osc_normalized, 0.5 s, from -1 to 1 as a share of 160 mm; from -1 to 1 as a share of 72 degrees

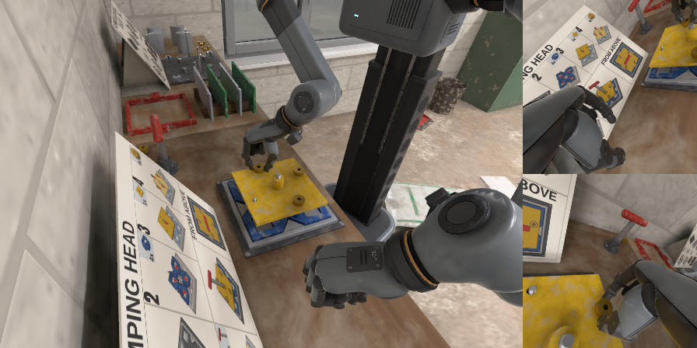R 531 -13 861, 0 0 -100, 42 -91 0, 10, tips 17 28 123, 25 65 125, 6 45 64, -14 43 57. L 686 326 915, 0 0 -100, -57 82 0, 24, tips 17 -19 124, 26 -74 125, 6 -44 75, -13 -41 66. Camera 907 402 1324, -51 -55 -66, -75 66 2

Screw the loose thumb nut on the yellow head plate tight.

[0.027, -0.007, 0.002, -0.001, -0.001, 0.726, 0.63, -0.005, -0.051, 0.006, 0.005, 0.048, 0.005, 0.000, 0.000, 0.000, 0.000, 0.000, 0.000, 0.001, -0.001, 0.000, 0.000, 0.000, 0.000, 0.50, 0.000, 0.000, 0.000, 0.000, 0.000, 0.000, 0.000, 0.000, 0.000, 0.000, 0.000, 0.000]
